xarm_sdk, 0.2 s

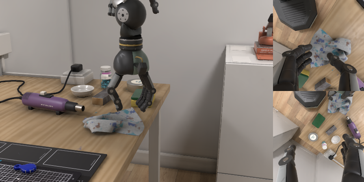R 549 110 290, 0 0 -100, 0 100 0, 126, tips 0 -75 145, 23 74 147, 0 74 147, -23 74 147. L 358 234 62, 0 1 -100, 26 96 1, 41, tips 0 33 145, 23 -26 147, 0 -26 147, -23 -26 147. Camera -371 639 366, 82 -48 -31, -50 -86 -1
right.set_servo_cartesian([549.0, 110.0, 289.8, -179.8, -0.1, -180.0])
right.set_gripper_position(850)
right.move_thumb(0.0, -75.3, 145.1)
right.move_index(23.0, 73.6, 146.7)
right.move_middle(0.0, 73.6, 146.7)
right.move_ring(-23.0, 73.6, 146.7)
left.set_servo_cartesian([358.3, 233.9, 62.4, 179.7, -0.2, 164.8])
left.set_gripper_position(278)
left.move_thumb(0.0, 33.0, 145.2)
left.move_index(23.0, -25.9, 146.7)
left.move_middle(0.0, -25.9, 146.7)
left.move_ring(-23.0, -25.9, 146.7)

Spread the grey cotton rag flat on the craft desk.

right.set_servo_cartesian([549.1, 110.0, 289.4, -179.9, -0.1, -179.9])
left.set_servo_cartesian([358.2, 233.1, 60.5, 179.5, -0.2, 164.9])
left.set_gripper_position(242)
left.move_thumb(0.0, 30.0, 145.2)
left.move_index(23.0, -25.9, 145.7)
left.move_middle(0.0, -25.9, 145.7)
left.move_ring(-23.0, -25.9, 145.7)
